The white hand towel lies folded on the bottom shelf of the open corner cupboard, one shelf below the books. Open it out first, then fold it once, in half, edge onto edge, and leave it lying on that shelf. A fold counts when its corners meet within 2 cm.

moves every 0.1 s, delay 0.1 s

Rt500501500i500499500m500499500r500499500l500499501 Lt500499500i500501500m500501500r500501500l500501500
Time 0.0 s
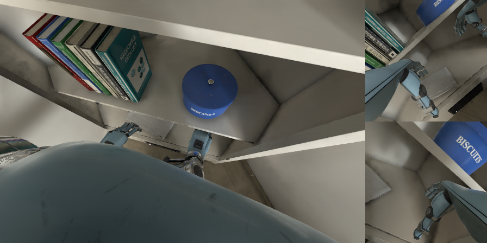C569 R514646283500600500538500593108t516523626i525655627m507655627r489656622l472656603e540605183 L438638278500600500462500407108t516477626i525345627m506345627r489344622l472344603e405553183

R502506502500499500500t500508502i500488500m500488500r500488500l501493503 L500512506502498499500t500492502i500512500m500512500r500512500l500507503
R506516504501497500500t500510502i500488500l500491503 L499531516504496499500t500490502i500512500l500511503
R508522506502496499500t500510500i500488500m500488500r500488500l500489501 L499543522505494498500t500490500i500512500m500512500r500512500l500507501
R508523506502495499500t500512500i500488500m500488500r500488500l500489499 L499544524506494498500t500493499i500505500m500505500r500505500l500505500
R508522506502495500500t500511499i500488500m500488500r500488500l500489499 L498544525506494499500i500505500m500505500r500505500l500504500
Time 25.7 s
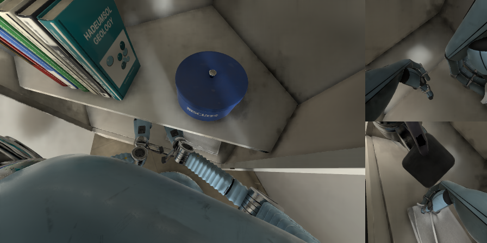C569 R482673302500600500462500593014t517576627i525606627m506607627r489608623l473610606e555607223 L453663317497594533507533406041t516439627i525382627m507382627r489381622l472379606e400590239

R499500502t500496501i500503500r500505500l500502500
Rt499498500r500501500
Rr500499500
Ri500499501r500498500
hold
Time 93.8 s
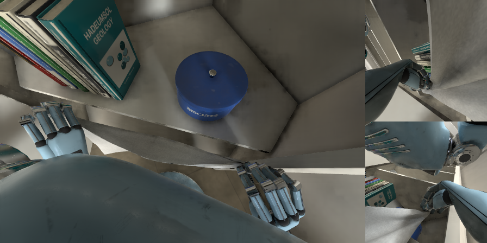C569 R534572250470518594479403512000t516589623i525594626m507601628r489592622l472596607e532573143 L414572285421507560465576445000t516413623i525400627m506399627r489401623l473399606e389552201

R500500500501500500500
hold
hold
hold
hold
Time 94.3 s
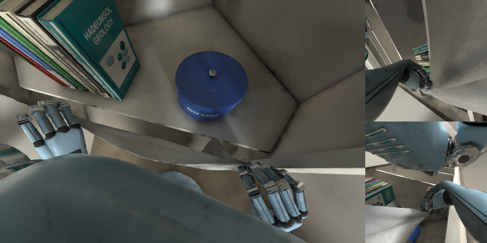C569 R534572250470517594478403511000t516589623i525594626m507601628r489592622l472596607e532573143 L415572286420506560465576446000t516413623i525400627m506399627r489401623l473399606e389552201

hold
hold
hold
hold
hold
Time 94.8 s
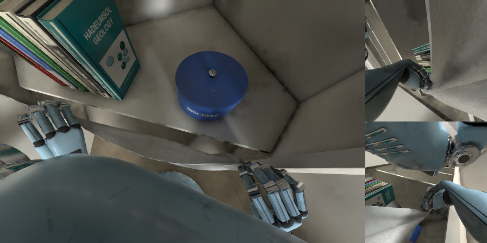C569 R534572250470517594479403511000t516589623i525594626m507601628r489592622l472596607e532573143 L415572286420506560465576446000t516413623i525400627m506399627r489401623l473399606e389552201

hold
hold
hold
hold
hold
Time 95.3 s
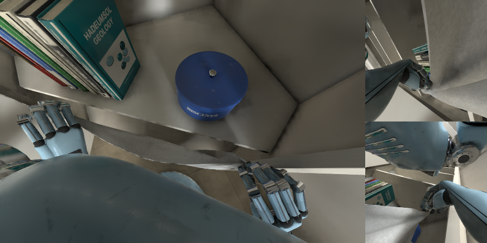C569 R534572250470517594479403511000t516589623i525594626m507601628r489592622l472596607e532573143 L415572286420506560465576446000t516413623i525400627m506399627r489401623l473399606e389552201

hold
hold
hold
hold
hold
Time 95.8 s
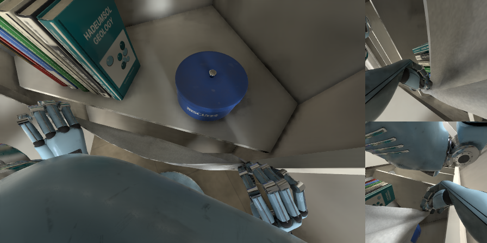C569 R534572250470517594479403511000t516589623i525594626m507601628r489592622l472596607e532573143 L415572286420506560465576446000t516413623i525400627m506399627r489401623l473399606e389552201

hold
hold
hold
hold
hold
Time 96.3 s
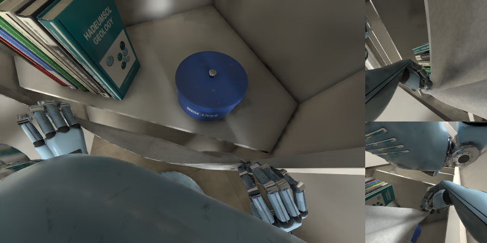C569 R534572250470517594479403511000t516589623i525594626m507601628r489592622l472596607e532573143 L415572286420506560465576446000t516413623i525400627m506399627r489401623l473399606e389552201

hold
hold
hold
hold
hold
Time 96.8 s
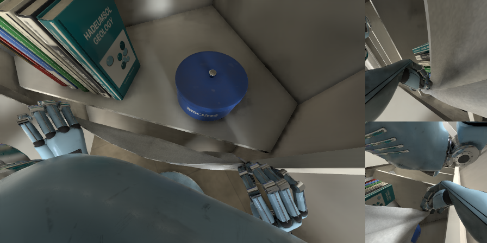C569 R534572250470517594479403511000t516589623i525594626m507601628r489592622l472596607e532573143 L415572286420506560465576446000t516413623i525400627m506399627r489401623l473399606e389552201

hold
hold
hold
hold
hold
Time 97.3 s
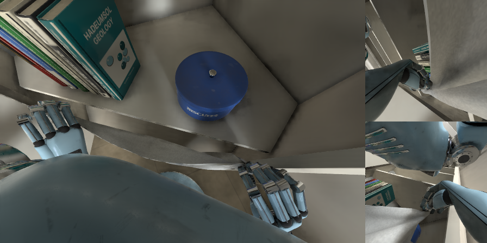C569 R534572250470517594479403511000t516589623i525594626m507601628r489592622l472596607e532573143 L415572286420506560465576446000t516413623i525400627m506399627r489401623l473399606e389552201

hold
hold
hold
hold
hold
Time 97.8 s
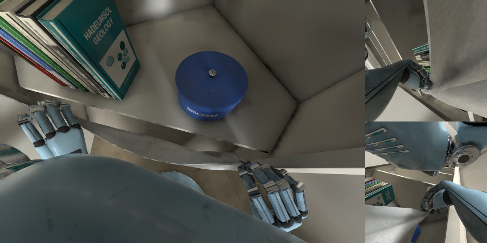C569 R534572250470517594479403511000t516589623i525594626m507601628r489592622l472596607e532573143 L415572286420506560465576446000t516413623i525400627m506399627r489401623l473399606e389552201

hold
hold
hold
hold
hold
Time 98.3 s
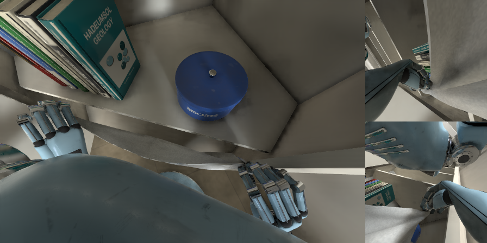C569 R534572250470517594479403511000t516589623i525594626m507601628r489592622l472596607e532573143 L415572286420506560465576446000t516413623i525400627m506399627r489401623l473399606e389552201

hold
hold
hold
hold
hold
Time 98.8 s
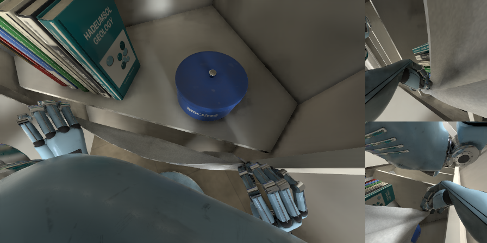C569 R534572250470517594479403511000t516589623i525594626m507601628r489592622l472596607e532573143 L415572286420506560465576446000t516413623i525400627m506399627r489401623l473399606e389552201

hold
hold
hold
hold
hold
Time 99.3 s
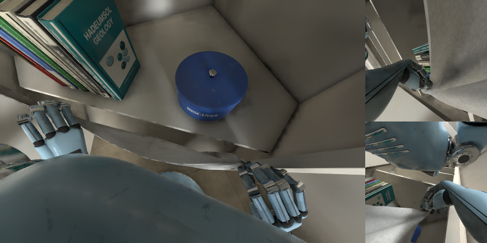C569 R534572250470517594479403511000t516589623i525594626m507601628r489592622l472596607e532573143 L415572286420506560465576446000t516413623i525400627m506399627r489401623l473399606e389552201

hold
hold
hold
hold
hold
R500499500e508497497
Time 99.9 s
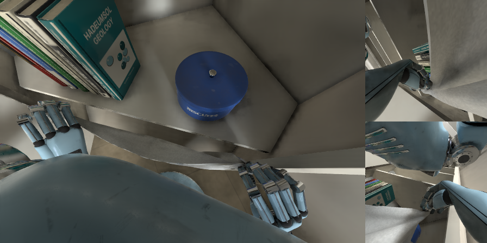C569 R534572250470517594479403511000t516589623i525594626m507601628r489592622l472596607e532573143 L415572286420506560465576446000t516413623i525400627m506399627r489401623l473399606e389552201

Re527492494
Re542488494
Re547486496
Re547486500
Re545487504
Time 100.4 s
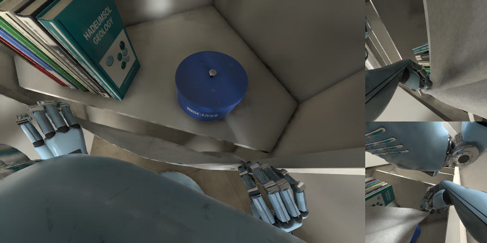C569 R534572250470517594479403511000t516589623i525594626m507601628r489592622l472596607e553567141 L415572286421506560465576446000t516413623i525400627m506399627r489401623l473399606e389552201

Re544487507
Re545487511
Re545488516
Re544488519
Re540489521
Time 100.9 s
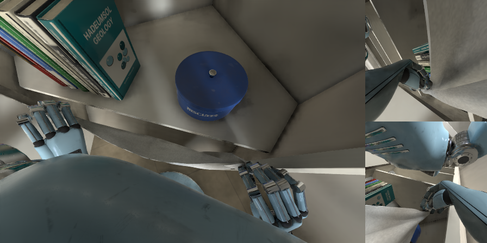C569 R534572250470517594479403511000t516589623i525594626m507601628r489592622l472596607e573561145 L415572286421506560465576446000t516413623i525400627m506399627r489401623l473399606e389552201

Re537491525
Re535491526
R500500500500499500500e533492529
Re530493530
Re527494531
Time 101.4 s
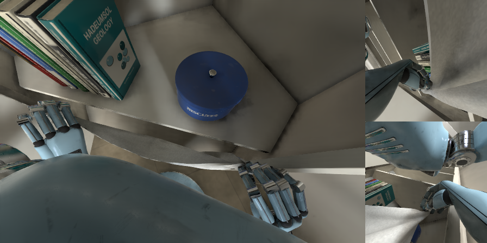C569 R534572250470517594479403511000t516589623i525594626m507601628r489592622l472596607e596556161 L415572286421506560465576446000t516413623i525400627m506399627r489401623l473399606e389552201

Re524495531
R499500500500500499500e519496528
R498507498500504494500e507498510 L499507498497500501500
R497515496499508489500e496500493 L498516497493499501500
R496519495498511487500e492502488 L498520496491499500500
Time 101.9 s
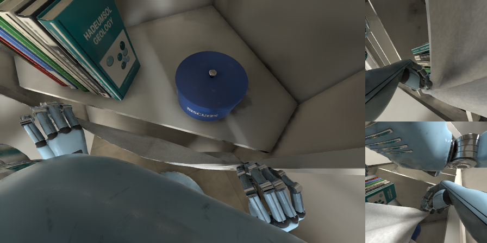C569 R534576249477520595472405514000t516589623i525594626m507601628r489592622l472596607e602554170 L414576285420508560464573442000t516413623i525400627m506399627r489401623l473399606e389552200

R496521495498511486500e491503488 L498521496490499500500
R496524496497511485500 L498523496490499500500
R496527496495511486500 L498526497490499498500
R495530497493509489500 L499531498489499495500
R496534498490506491500i497489496 L499534498489499492500
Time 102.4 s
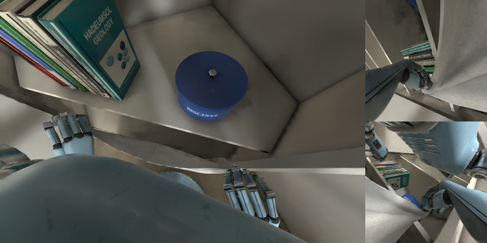C569 R533590247504530595453416528000t516589623i525594626m507601628r489592622l472596607e595558162 L413590283420522555468562428000t516413623i525400627m506399627r489401623l473399606e390553199

R497537500486503495500 L499537500490500488500
R498539501484501499500 L499538501491500485500
R499539504484500502500 L499539504492500485500
R499537508484500504500e498510504 L499537508493499485500
R499534515485501505500e498514507 L500534517494499486500
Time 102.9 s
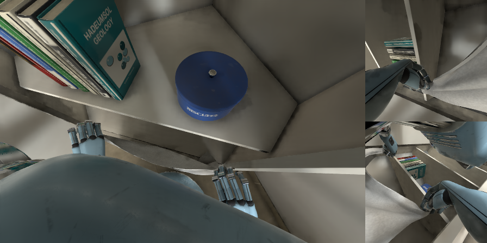C569 R532613249506555583453428551000t516589623i524594627m507601628r489592622l472596607e592563161 L413613285429550549483556419000t516413623i525400627m506399627r489401623l473399606e391559202

R501530523488502507500 L501530526496499488500
R502526532491503509500 L502526534499499490500
R502523539493504510500 L502523541500498492500
R503521542495506511500 L502522546501498493500e505530529
R504520544496507511500 L502521547502499494500
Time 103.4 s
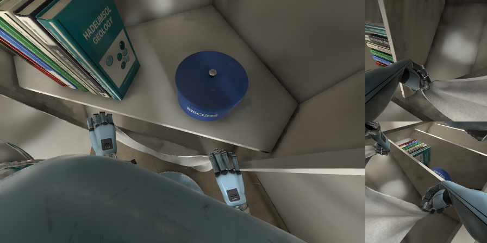C569 R533628266500568573470430565000t516589623i524594627m507601628r489592622l472596607e587577168 L414628304438563546496556417000t516413623i525400627m506399627r489401623l473399606e393574214

R504519544496507512500 L502520547501500494500
R505519543495509513500 L501520545501500494500
R506518541495510514500e480527520 L501519541501501494500
R507517538496510514500e480525521 L500519538500502495500
R507517535497511514500e477523519 L500519535500503495500
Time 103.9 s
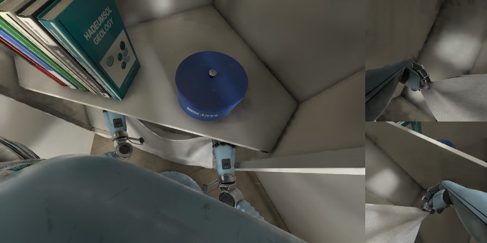C569 R536639289493573568499432573000t516589623i524594627m507601628r489592622l472596607e577593179 L416640328445568548501558418000t516413623i525400627m506399627r489401623l473399606e398586230

R507516533496512514500e475521518 L500519532500503495500
R508516532496512514500 L500518531500503495500
R508516531497511514500 L500518531500503495500
R509517531497511515500 L500519531500503495500
R509517530497511515500 L501519531499502495500
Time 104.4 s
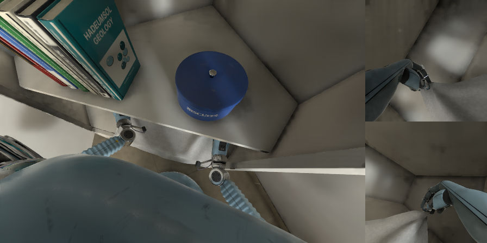C569 R539648305487574566530439573000t516589623i524594627m507601628r489592622l472596607e566601189 L416650344453573550502558418000t516413623i525400627m506399627r489401623l473399606e401591242

R510517529498511514500 L502520531499502496500
R512518528499511514500 L503521531499502496500
R513518527500510515500 L504521530499501495500
R514518526500510515500 L504521530499501495500
R514518525500510515500 L504521531499501496500
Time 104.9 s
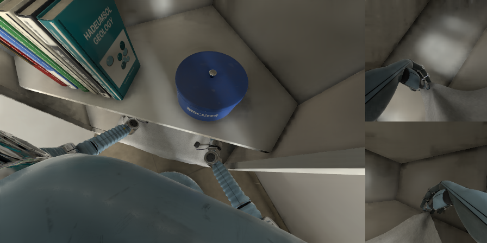C569 R546659323479569569562455564000t515588623i524593626m507601628r489592622l472596607e555607207 L418663363462577551504556417000t516413623i525400627m506399627r489401623l473399606e412597260

R514518525501510515500e490502535 L505522531499501496500
R515519525501510515500e492499538 L506522531499501496500
R514519525500510515500e492497538 L505522530498501496500
R509512517500507510500 L502514520
R500500499500500500500 L500499498500500500500
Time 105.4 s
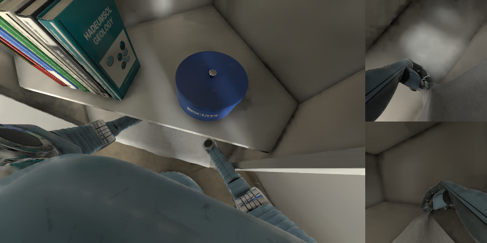C569 R552666333474562574579470554000t515588623i524593626m507602628r489592622l472596607e551607222 L421674379468580550506555416000t516413623i525400627m506399627r489401623l473399606e430599280

R500501500 L499494492
hold
L500500500
hold
hold
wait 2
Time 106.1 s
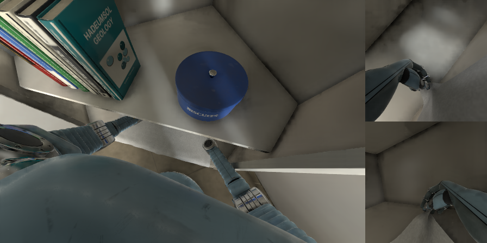C569 R552667333473562574579470554000t515588623i524593626m507602628r489592622l472596607e551607223 L421673377468580551506555417000t516413623i525400627m506399627r489401623l473399606e426599277

R500499500
L500499500
R496489499500504503500 L499485500504502504500
R491475497500510506500 L499466500509505509500
R489466496501513507500 L499455500511506511500
R491465497502512506500 L500454500511504511500
R495463498505510502500e485501492 L500455501511500509500
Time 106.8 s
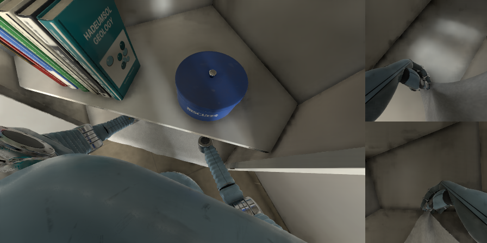C569 R548654332480559578589478540000t515588623i524593626m507602628r489592622l472596607e542609215 L420656377461567563491566425000t516413623i525400627m506399627r489401623l473399606e415596272

R498461498507508499500e499500498 L501456502510496507500
R500460498509506497500e505500500 L502457502509492506500
R502458499511505495500e504500501 L502458502509489505500
R503458499511505493500e505500503 L503459503509488504500
R503458500511504493500e512499507 L504460503508488504500
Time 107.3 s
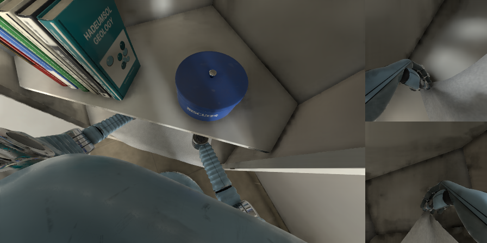C569 R549633332492548587591468526000t515588623i524593626m507602628r489592622l472596607e542609214 L421634378446553566494575435000t516413623i525400627m506399627r489401623l473399606e413596269

R503470500508503496500e511499506 L502472502506491503500
R501488500 L501488501
R500498500501500499500 L500498500
hold
hold
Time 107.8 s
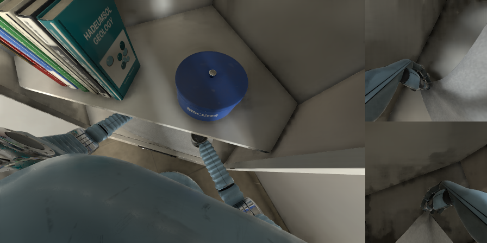C569 R550623332498541591590461519000t515588623i524593626m507602628r489592622l472596607e545609216 L421625379438546563498580439000t516412623i525400627m506399627r489401623l473399606e415597269

hold
hold
R500500500
hold
hold
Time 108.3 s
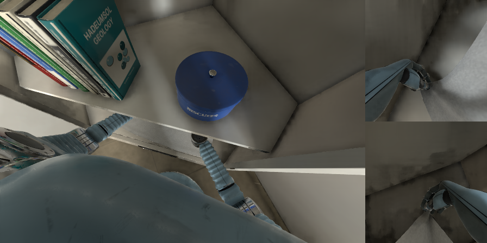C569 R550623332498541591590461519000t515588623i524593626m507602628r489592622l472596607e545609216 L421625379438546563498580440000t516412623i525400627m506399627r489401623l473399606e415597269

hold
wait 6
R500494502501502498500 L502497502501500502500
R500488505501504497500 L504495504502499504500
R500486506500505496500 L504494505502499504500
R500487506500505496500 L505494505502499504500
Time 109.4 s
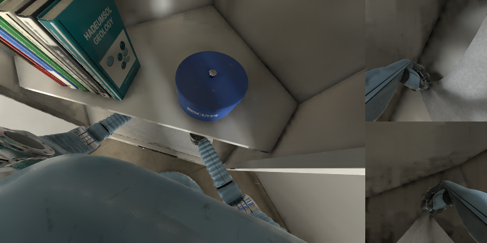C569 R550620333503540592589458515000t515588623i524593626m507602628r489592622l472596607e544609218 L422623380436543564495581441000t516412623i525400627m506399627r489401623l473399606e416597270

R500487506501505496500 L504494504502498505500
R500487506501505496500 L504495504502499504500
R500492503
L501498501501500501500
hold
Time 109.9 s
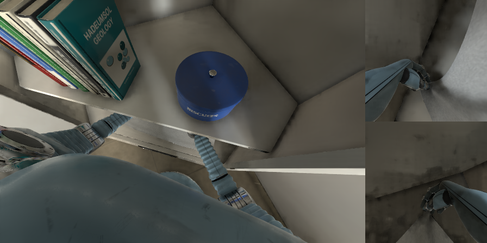C569 R551615336512539591588453509000t515589623i524593626m507602628r489592622l472596607e540608223 L424621382432537564491582444000t516412623i525400627m506399627r489401623l473399606e419597273

hold
hold
hold
hold
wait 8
R498508487499501503500 L493506487495499495500
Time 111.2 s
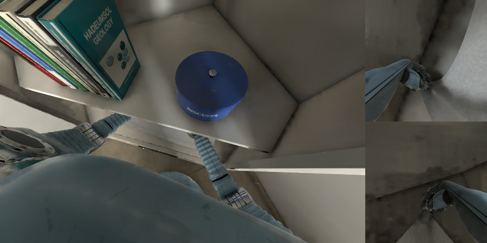C569 R551615336512539591588453509000t515589623i524593626m507602628r489592622l472596607e540608223 L424621382432536564491582444000t516412623i525400627m506399627r489401623l473399606e419597274

R495518474498501507500 L487512474489498490500
R494521469498501509500 L486514469487498488500
R495522470498501509500e498501475 L486514470488498488500
R495523471497501509500 L485516470489498488500
R495524471497500508500 L485517471489498488500
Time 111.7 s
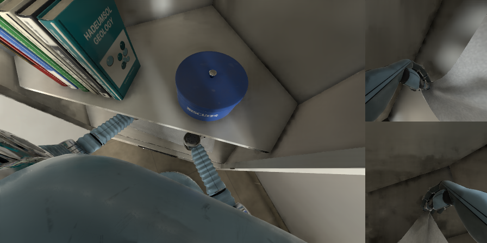C569 R548625322508544590593466509000t515589623i524593626m507602628r489592622l472596607e538609212 L417629368440561552508569428000t516413623i525400627m506399627r489401623l473399606e411597259

R495524472497500509500 L486519472490499487500
R495526472495500510500 L486522472491499486500
R495528474494499510500e503498478 L486525473493499485500
R496530475494498509500e513498484 L486527474494499485500
R497530476494498510500e513497485 L486529475494499485500
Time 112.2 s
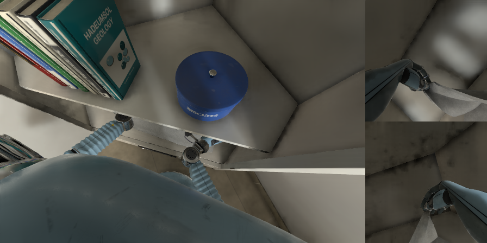C569 R544642306497552585598485513000t515588623i524593626m507602628r489592622l472596607e539608197 L409644351461584537527549417000t516412623i525400627m506399627r489401623l473399606e402592242

R497530476493498510500e507496483 L486529476495500484500
R496531477493498510500e504496483 L487530476495500484500
R496532477493498510500e504496484 L487530476495499484500
R497530477493498510500 L487529477495499485500
R498526480494498508500 L488526479496500487500
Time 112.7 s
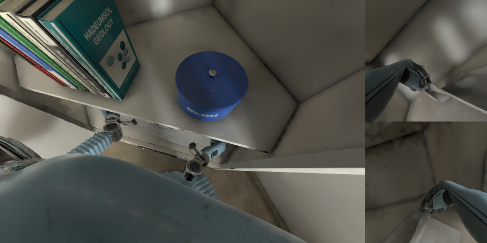C569 R541659293483560578598506517000t515589623i524593626m507602628r489592622l472596607e541606188 L403661338488595528539531413000t516412623i525400627m506399627r489401623l473399606e398587234

R499516488496499505500 L492516486497500492500
hold
hold
hold
hold
R501502494498500500500 L495502498499502504500
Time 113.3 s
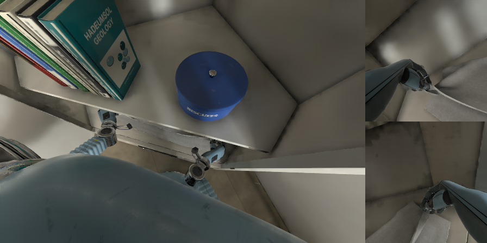C569 R541663290479562576598511517000t515589623i524593626m507602628r489592622l472596607e542605186 L401665334494597525541525413000t516412623i525400627m506399627r489401623l473399606e398586232

R502505488495501499500 L489505495499504508500
R503506487495501499500 L488508494498505509500
R502506489496500500500 L490509495498505509500e496498504
R502507492496498501500 L494509497497506508500
R503507494497497501500 L497510499497506507500
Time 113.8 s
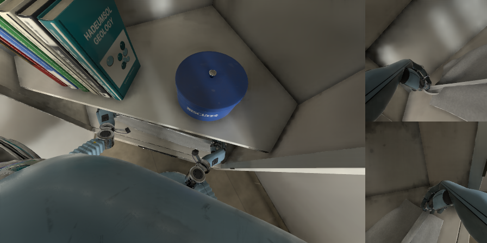C569 R541667284480567571598512516000t515589623i524593626m507601628r489592622l472596607e542604183 L396669332483596524530528409000t516412623i525400627m506399627r489401623l473399606e396586234

R504507496498497502500 L499512500497506506500
R503507497498497502500 L500512500497506506500
R502504498498498501500 L500507500
R502501499 L500503500499501501500
hold
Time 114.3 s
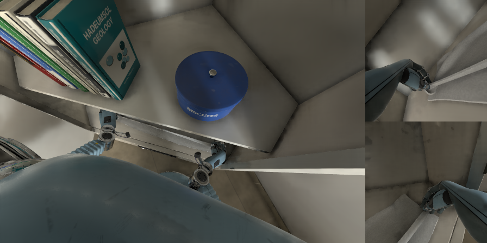C569 R542669282474569568597516520000t515588623i524593626m507601628r489592622l472596607e545603182 L396674331476595522519526405000t516412623i525400627m506399627r489401623l473399606e396586236

R502500500
hold
hold
L503484508506499501500
L507468516512499501500
L509463519514500500500
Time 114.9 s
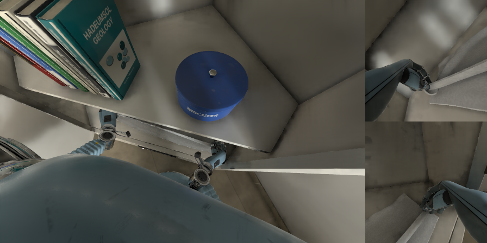C569 R542670282474569567597516520000t515589623i524593626m507601628r489592622l472596607e545603182 L398667335476593529519534408000t516412623i525400627m506399627r489401623l473399606e397586235

L509466519513501501500
L509470519512501501500
L509474519510501501500
L509477518508502502500e498500510
L508479518507503502500e497499511
